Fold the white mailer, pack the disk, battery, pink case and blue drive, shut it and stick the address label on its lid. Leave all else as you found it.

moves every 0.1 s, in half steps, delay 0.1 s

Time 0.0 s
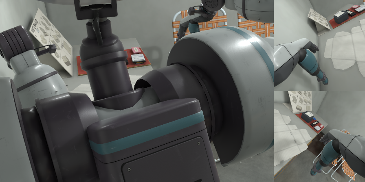C531 R550615526500600500459500591119t521487652i530630654m506630655e644556423 L407625471500600500541500409119t521513652i530370654m506370654e456662399

hold
R500494500 L500494500
R500478500e500474497 L500478500e497480500
R500458500e499448496 L500458500e496462498
R500440500503500500500e498428494 L500440500503500500500e490448497
R499438498e498426494 L499438498e486448501
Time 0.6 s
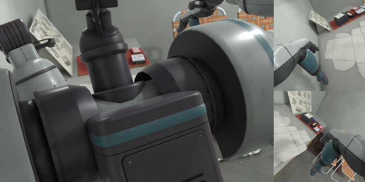C531 R551608526500600501459499591119t521487652i530630654m506630655e644548422 L407617471500600501541501409119t521513652i530370654m506370654e455656399

R500444500e496428495 L497444500e486450498
R500452500e496430498 L498452501e491452495
R500460500e496430498 L501460502e493456488
R500468500e494428499 L503470500e495460481
R500488500497500500500e492440503 L500490497497500500500e496474472
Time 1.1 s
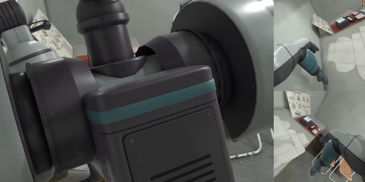C531 R550595526500600501459499591119t521487652i530630654m506630655e643529422 L407605472500600501541501409119t521513652i530370654m506370654e452644397

R500502500e495470504 L499504498e497492480
Re500494500
hold
hold
hold
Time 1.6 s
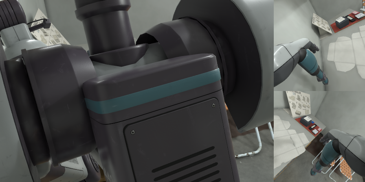C531 R550596526500600500459500591119t521487652i530630654m506630655e642526422 L407606472500600500541500409119t521513652i530370654m506370654e452643395

hold
hold
B500498501
B499496502
B499495503
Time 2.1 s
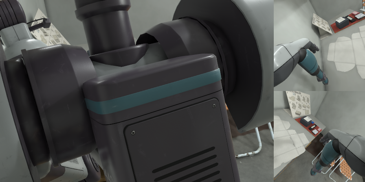C531 R550596526501600500459500591119t521487652i530630654m506630655e642526422 L407606471500600500541500409119t521513652i530370654m506370654e452643395

B499494504
B499493505
B498491506
B498490507
B497489507
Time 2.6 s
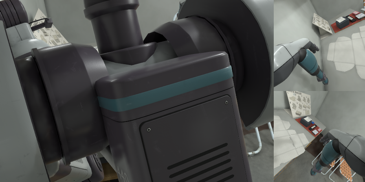C531 R551596528501600500457500590119t521487652i530630654m506630655e645525426 L409606470500600500543500410119t521513652i530370654m506370654e455643395

B497488508
B497486509
B497485510
B497484510
B497482511
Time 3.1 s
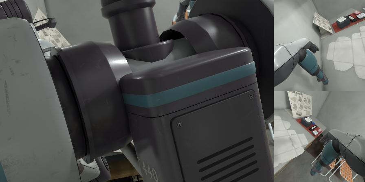C531 R551596531500600500455500589119t521487652i530630654m506630655e648525432 L411605469500600500545500411119t521513652i530370654m506370654e459643395

B497481512
B496480513
B495479514
B495477515
B495476516
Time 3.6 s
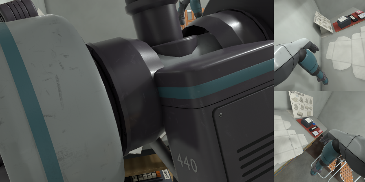C531 R552596535500600500451500587119t521487652i530630654m506630655e652525439 L414606467500600500549500413119t521513652i530370654m506370654e465643395

B496475516
B495474517
B495473517
B494472518
B495471519
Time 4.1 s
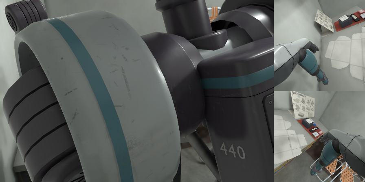C531 R552596541500600500446500584119t521487652i530630654m506630655e658525451 L419606465500600500554500416119t521513652i530370654m506370654e474643396

B494470520
B494469520
B494468521
B494467521
B494466522
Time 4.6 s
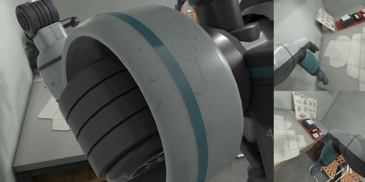C531 R552596549500600500439500580119t521487652i530630654m506630655e665525469 L425605463500600500560500420119t521513652i530370654m506370654e486643399

B493465522
B493464523
B493464524
B493463525
B493462525
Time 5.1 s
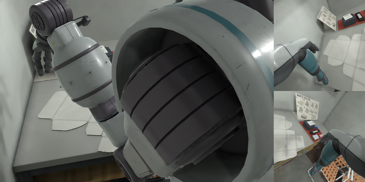C531 R552596557500600501433500574119t521487652i530630654m506630655e671525486 L432605461500600500567500426119t521513652i530370654m506370654e498643402

B493461525
B493460525
B492460526
B492459526
B492459527
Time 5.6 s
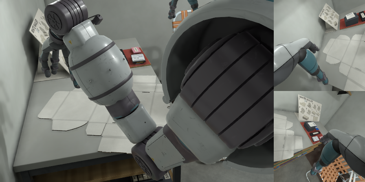C531 R550596566500600500427500568119t521487652i530630654m506630655e675525506 L440605459500600500573500432119t521513652i530370654m506370654e511643406

B493458527
B493458527
B492457527
B492457528
B492456529
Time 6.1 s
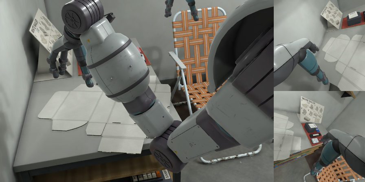C531 R548596574500600501421500561119t521487652i530630654m506630655e678525523 L447606459500600500579500438119t521513652i530370654m506370654e521643411

B492456529
B492456529
B492456528
B492455529
B492455529
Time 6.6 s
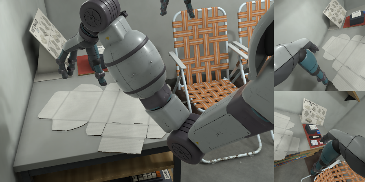C531 R545596584500600501415500553119t521487652i530630654m506630655e679525546 L456605458500600500585500447119t521513652i530370654m506370654e534643419

B492455529
B491455529
B491455529
B492455529
B492455529
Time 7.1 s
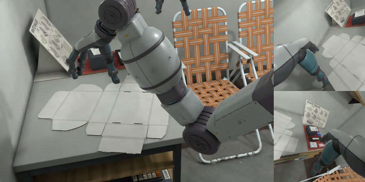C531 R540596593500600501410500544119t521487652i530630654m506630655e677525569 L465605459500600500590500456119t521513652i530370654m506370654e547643428

B492455529
B492455530
B492455529
B492455529
B492456528
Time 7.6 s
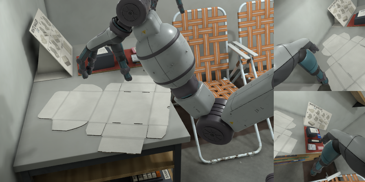C531 R535596602500600501406500535119t521487652i530630654m506630655e674525592 L474605461500600500594500465119t521513652i530370654m506370654e558643438

B492456529
B492456529
B492456528
B492457528
B492457527
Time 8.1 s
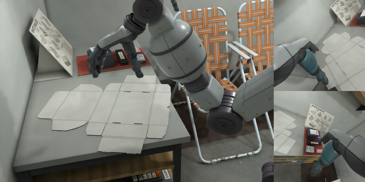C531 R529596610500600501403500525119t521487652i530630654m506630655e668525614 L482605463500600500597500475119t521513652i530370654m506370654e569643449

B492458527
B492458527
B492459527
B492459527
B493460526
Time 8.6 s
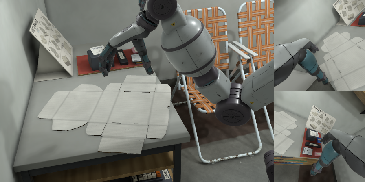C531 R522596617500600501401500515119t521487652i530630654m506630655e659525638 L491605467500600500599500485119t521513652i530370654m506370654e579643463

B493461525
B493462525
B493462525
B493463524
B493463523
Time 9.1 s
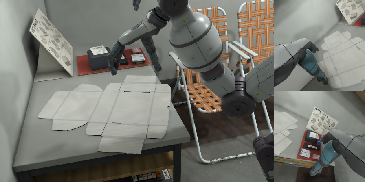C531 R516596622500600501400500507119t521487652i530630654m506630655e651525652 L497605470500600500600500493119t521513652i530370654m506370654e584643472

B493464523
B493465523
B494466522
B494467521
B494468521
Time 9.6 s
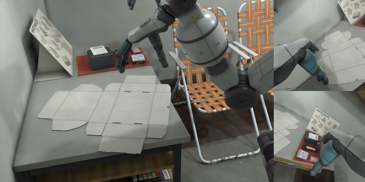C531 R509596628500600501400500498119t521487652i530630654m506630655e640525671 L503605474500600500600500502119t521513652i530370654m506370654e591643485

B494469520
B494470520
B494471519
B495472518
B495473517
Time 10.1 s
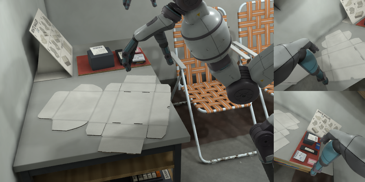C531 R503596631500600501400500491119t521487652i530630654m506630655e631525684 L508605478500600500600500508119t521513652i530370654m506370654e595643495

B495475517
B495476516
B495477515
B496477514
B496478514
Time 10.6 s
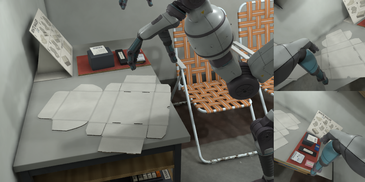C531 R499596633500600501401500486119t521487652i530630654m506630655e625525691 L511605481500600500599500513119t521513652i530370654m506370654e597643501

B496480513
B496482512
B496483511
B497484511
B497485510
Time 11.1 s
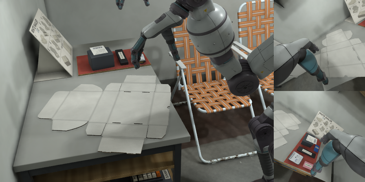C531 R495596635500600501402500482119t521487652i530630654m506630655e618525699 L514605483500600500598500518119t521513652i530370654m506370654e599643508

B497486509
B497487508
B498489507
B498490506
B499492505
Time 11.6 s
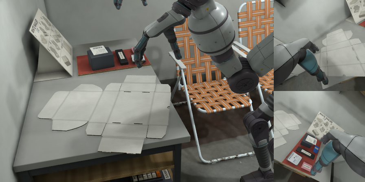C531 R492596637500600500402500479119t521487652i530630654m506630655e613525705 L516605485500600500598500521119t521513652i530370654m506370654e600643513

B499493505
B499494504
B499495503
B499497502
hold
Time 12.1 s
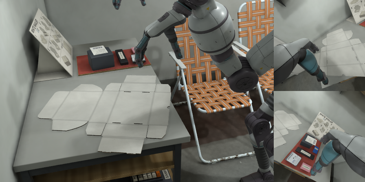C531 R491596637500600500402500478119t521487652i530630654m506630655e611525707 L517605486500600500598500522119t521513652i530370654m506370654e600643515

hold
hold
hold
hold
hold
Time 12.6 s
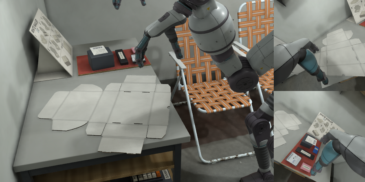C531 R491596637500600501402500478119t521487652i530630654m506630655e611526707 L517605486500600500598500522119t521513652i530370654m506370654e600643515

R495516478500504497500t500503501i500497501m500497500 L484514490500504497500t500497501i500503501m500503500e499504470
R493534452501508494500t500506501i500494501m500493500 L467528478501508494500t500494501i500506501m500507500e496510437
R489552422501510492500t500509501i500491501m500490500 L445546462501510492500t500491501i500509501m500510500e496510401
R487560406501512492500t500510500i500490500m500489500 L430558453501512492500t500490500i500510500m500511500e495508381
R483564398501514492500t500510500i500490500m500489500 L418564448501514492500t500489500i500510500m500511500e496498366
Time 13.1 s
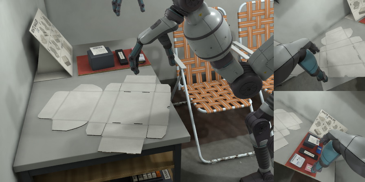C531 R490603627504600501402504483107t521494653i530621655m506622654e602515701 L510612482505600499598496517107t522506653i530379655m506378654e599644504

R484570396500516490500t500511500i500490500m500489500 L414572446503516490500t500489500i500510500m500511500e493490360
R483572391500516490500t500511500i500490500m500489500 L411568443503518490500t500489500i500510500m500511500e491474357
R483576391500516490500t500512500i500489500m500489500 L410564438503518490500t500489500i500511500m500511500e485458359
R481580392500516490500t500511500i500489500m500489500 L413558439504518492500t500489500i500511500m500511500e484446367
R481586392500516490500t500511500i500489500m500489500 L417564443504516492500t500489500i500511500m500511500e482438381
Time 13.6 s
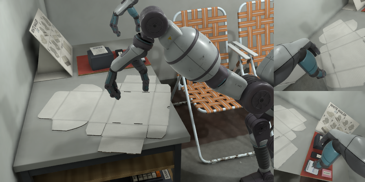C531 R486621600514599500401514497074t521511653i530605655m506605654e575503676 L488628468515599497599485502074t522489653i530395655m506395654e596639469

R482588394500516490500t500510500i500490500m500494500 L415564450504516492500t500490500i500510500m500505500e476428399
R481582395498516491500t500505500i500497500m500498500 L410564451504516492500t500498500i500505500m500505500e462424436
R483580401498514491500t500497500i500499500m500499500e425566419 L414566453505514493500t500498500i500503500m500504500e456436476
R482576410499514493500t500499500i500498500m500496500e437604453 L426572462503512495500t500502500m500501500
R488580433499512493500t500503500e452620482 L450574476502508499500t500491499i500508499m500502499
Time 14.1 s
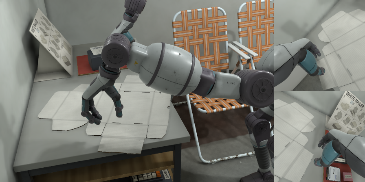C531 R482642573523597498403523510057t521519653i530596655m506597655e551511649 L468644455525597497596475488054t522480653i530406655m506406654e587620449

R494578457499508496500t501514498i500491498m500496499e467594480 L474572490500506503500t500499500i500501500m500501500e493496511
R501570479t500501500i500499500m500499500e477560480 L492562496500502503500t500497500i500502500m500502500e508510507
R503552488t500499500e486532483 L498540497t500501500i500496500e509506505
R506544498i500504501e492528493 L504538499i500498500
R502530503e496518498 L504528502
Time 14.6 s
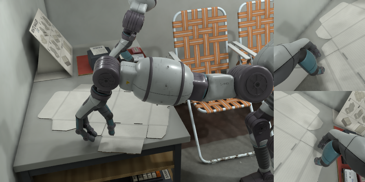C531 R481660564526596497405526515049t522523653i530592655m506593654e542531642 L463660453526596496595474485049t522477653i530408655m506407654e583617452

R500516503 L500514503
hold
hold
Ri500501500 Li501498500
hold
R503504498 L505506503i501497500
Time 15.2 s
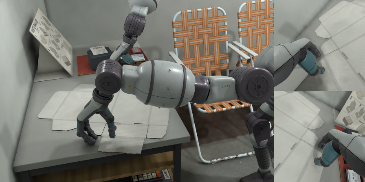C531 R481662564525597496404525515050t522523653i530592655m506593654e541534642 L463662453525597496596475485049t522477653i530408654m506407654e585619452

R516502485 L522504511
R525502477i501502500 L536502517i500497501
R523502484502496499500 L544502511499496498500
R516502498502492499500 L548504503500492497500
R512500506500488497500 L554504501500488497500i500501500
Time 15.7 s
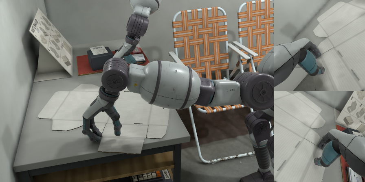C531 R485662561525597497404525514051t522522653i530594654m506593654e541533641 L468661456524597496596476486051t522477653i530405655m506407654e590625451

R513502507499486498500i500499500 L562504502500486497500
R513502507499484498500 L571504502500486497500i500502500
R516502508502484499500 L577504503500484497500
R518502506502482499500 L581504505500484497500
R517502505500482500500i499499501 L582502504499482496500i500501500
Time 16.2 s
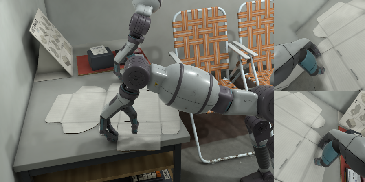C531 R488662563525597500403525502051t522522653i530594654m506593655e543532644 L486661456524597500597476499050t522477653i530406655m506407654e607639447

R517502505499484498500 L581504505499482496500
R515502503500484497500 L577504508502484496500
R517502502502484499500i500499500 L572504507500486497500i500501500
R516504500502486499500 L566504506499486496500
R513502500499488498500 L557504508499488496500
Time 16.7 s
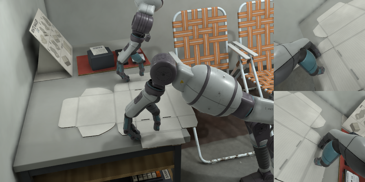C531 R492662564525597504404525487050t522522653i529593655m506593655e544531647 L505661458524597503596476512050t522477653i530406655m506407654e622648446

R508502501499490498500 L546504507502490496500
L525504503
Ri500500499 L510504500i500501499
hold
hold
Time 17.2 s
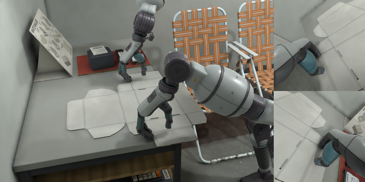C531 R494662564525597505405525482050t522522653i530593655m506593655e545531648 L512661459524597505595476518049t522477653i530407655m506407654e626650446

R499478498 L498474501499500498500
R497454500 L496448501499502498500
R498434501 L489434496502508503500i500500501
R508438507498496501500 L484450487506518508500i500499501
R530446515494492502500 L474468474511536517500
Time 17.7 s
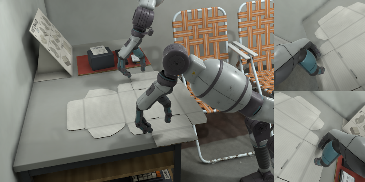C531 R493654564525597505405525482050t522522653i530593654m506593655e546526650 L511653459524597505596476516049t522477653i530407654m506407654e622648445

R554456526488486504500 L466484463516552523500
R581468538485482507500 L462494456521562529500
R600476549481478508500 L461496451523568535500
R609480554478476507500 L460498450524570537500
R610476555478474507500e620544635 L459498448524572537500e473468478
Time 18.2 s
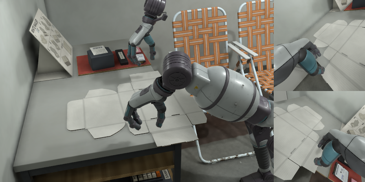C531 R508644571519598498407518468050t522522653i530593654m506593655e560523670 L503649450507599511595496470049t522477653i530407655m506407654e623643436

R606476554478474507500 L456500448523572535500e450456486
R601478550479474506500 L455504446523570535500e430444489
R589480542481478505500 L459504451522562531500
R579480535484480505500 L464502457518554526500
R570482531485482504500 L467500462513548523500
